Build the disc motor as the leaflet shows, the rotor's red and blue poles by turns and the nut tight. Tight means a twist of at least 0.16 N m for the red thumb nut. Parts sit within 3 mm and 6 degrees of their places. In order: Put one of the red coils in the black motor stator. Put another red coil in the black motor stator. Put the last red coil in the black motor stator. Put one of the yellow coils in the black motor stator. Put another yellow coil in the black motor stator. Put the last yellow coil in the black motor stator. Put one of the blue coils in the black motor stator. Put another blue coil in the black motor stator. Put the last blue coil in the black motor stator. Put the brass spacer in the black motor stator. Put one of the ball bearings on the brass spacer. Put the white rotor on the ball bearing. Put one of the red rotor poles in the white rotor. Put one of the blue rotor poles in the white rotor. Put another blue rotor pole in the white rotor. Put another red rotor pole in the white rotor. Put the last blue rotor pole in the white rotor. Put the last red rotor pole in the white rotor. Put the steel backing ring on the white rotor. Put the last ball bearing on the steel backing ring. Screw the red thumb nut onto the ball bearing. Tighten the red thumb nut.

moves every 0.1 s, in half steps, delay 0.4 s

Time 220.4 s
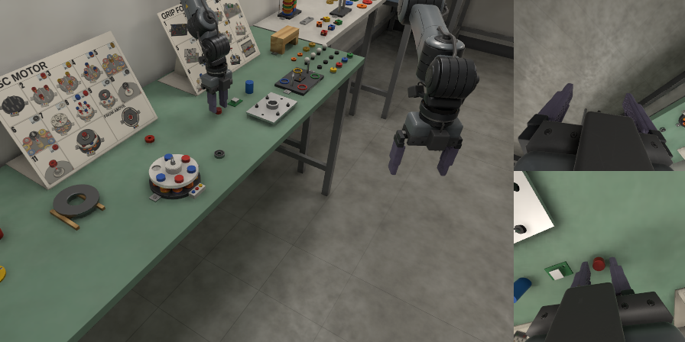C541 R473692552502600500433501426038e435565592 L590640417499600500400499499094e602585507

hold
hold
hold
hold
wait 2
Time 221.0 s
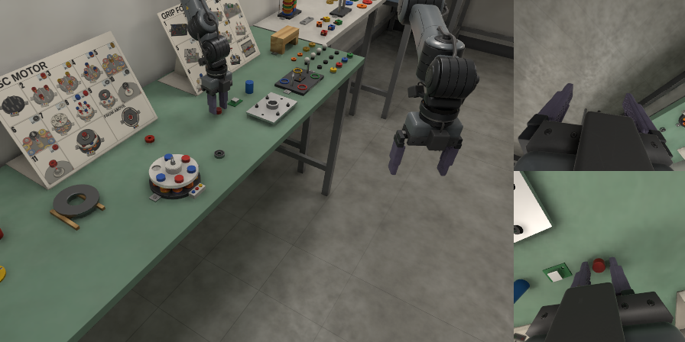C541 R473693552502600500433501426035e435565592 L590640417499600500400499499094e602585507

R500500500500500500495
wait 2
R500484502
R498466500
R491452491
R487446477500498500500
R477458451500494500500
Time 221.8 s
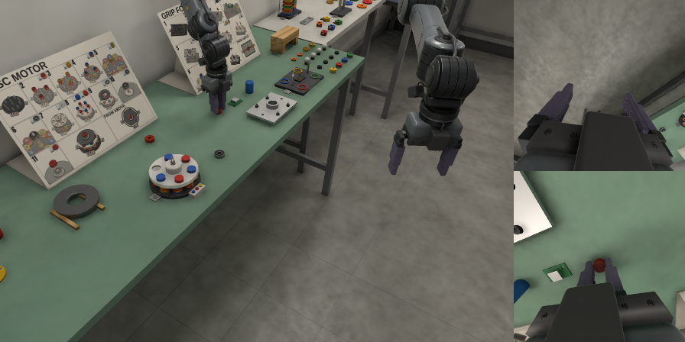C541 R473692552502600500433501426023e434565592 L591640417499600500400499499094e602585507

R468476430502492500500e487506477
R463484416502492500500
R463488418500492500500
R463488420500492500500
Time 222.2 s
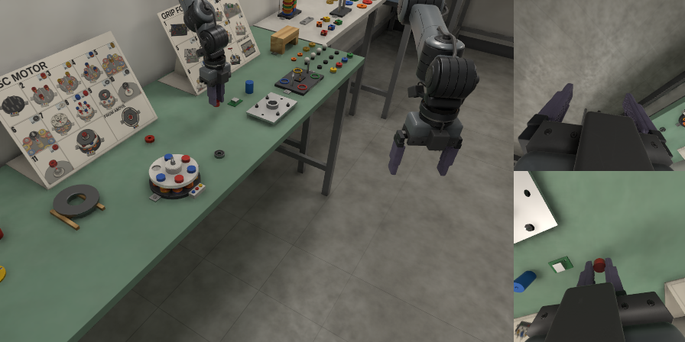C541 R471682548502600500434501425023e428559591 L590640417499600500400499499094e602585507

R465484420500490500500
R465482420500490500500
R463482420500492500500
R461490424500490500500
